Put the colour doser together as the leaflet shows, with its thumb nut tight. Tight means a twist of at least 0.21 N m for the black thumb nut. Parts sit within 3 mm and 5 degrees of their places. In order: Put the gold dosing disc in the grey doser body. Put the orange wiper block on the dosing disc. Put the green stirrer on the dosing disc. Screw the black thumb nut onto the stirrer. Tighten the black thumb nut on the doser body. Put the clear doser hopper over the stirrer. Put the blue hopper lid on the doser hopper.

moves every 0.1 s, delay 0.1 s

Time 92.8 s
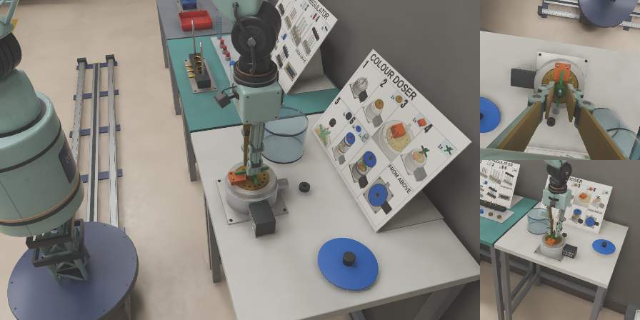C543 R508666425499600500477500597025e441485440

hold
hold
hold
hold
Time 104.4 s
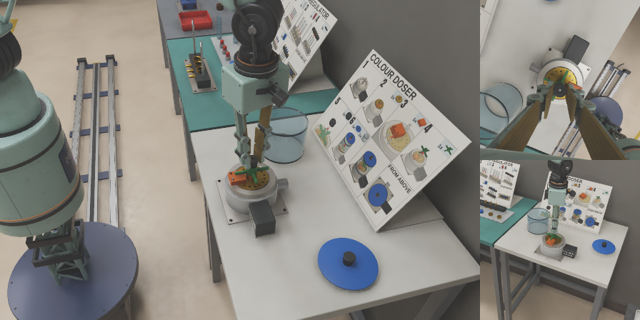C543 R508660425500600499408499460028e438482441

R500502500500543500500
R500502500500543500500
R500502500500543500500
R500502500500543500500
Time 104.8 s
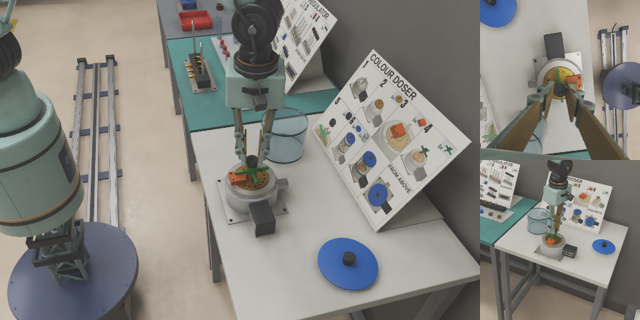C543 R508661425499600500402499521027e438482441

R500502500500543500500
R499502500500544500500
R499502500500544500500
R499502500500543500500
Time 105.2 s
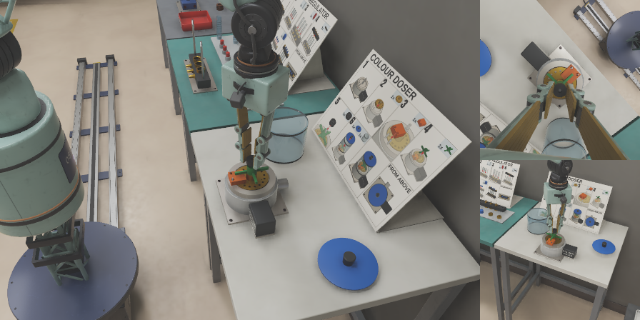C543 R508661425499600500433500574027e438482441

R499502500500539500500
R499502500500535500500
R499501500500528500500
R499501500500521500500
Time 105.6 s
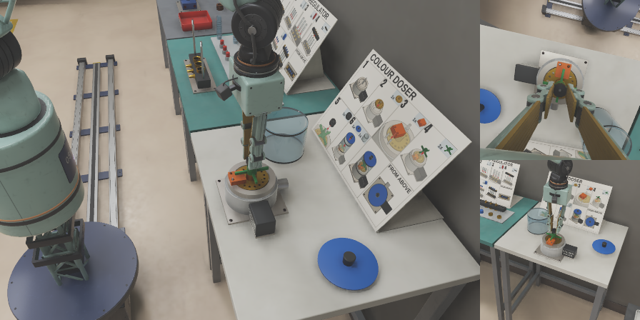C543 R509661425499600500481500598027e438482441

R499501500500511500500
R499501500500504500500
hold
hold
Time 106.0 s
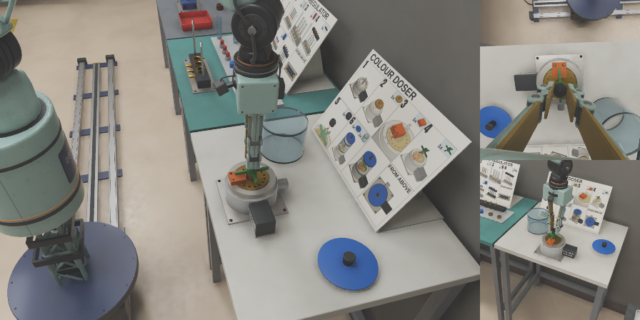C543 R509661425500600500494500600027e438482441

R499502501500507500500
R499502501500514500500
R499502500500522500500
R499502500500529500500
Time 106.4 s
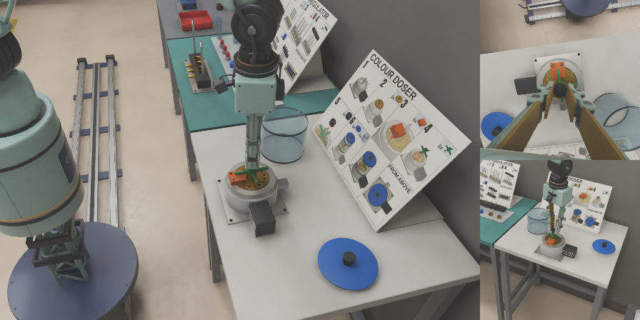C543 R509661425500600501512500599027e438482441

R499502501500536500500
R499502501500540500500
R499502501500542500500
R499502501500542500500
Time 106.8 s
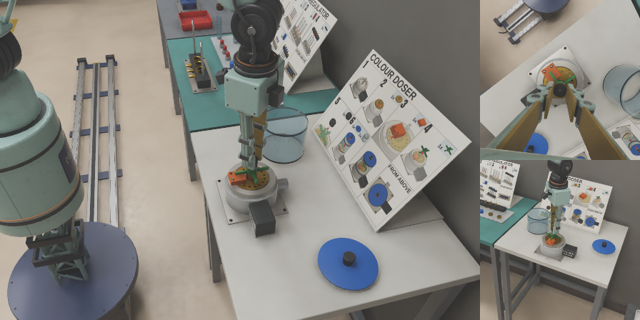C543 R509661424500600501563499578027e437482441

R499501501500542500500
R499501501500542500500
R500501501501542500500
R500501501501542500500
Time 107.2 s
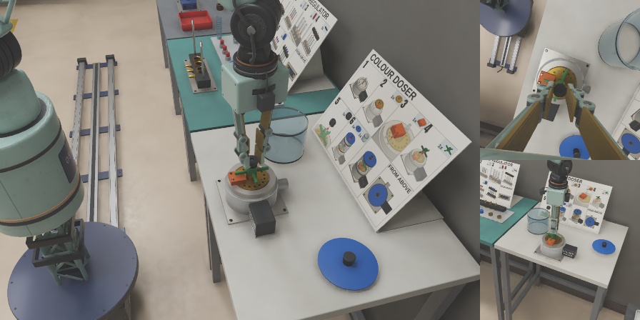C543 R508661424501600500596499528027e437482441

R500501501500542500500
R500501501500542500500
R500501501501542500500
R500501501501542500500
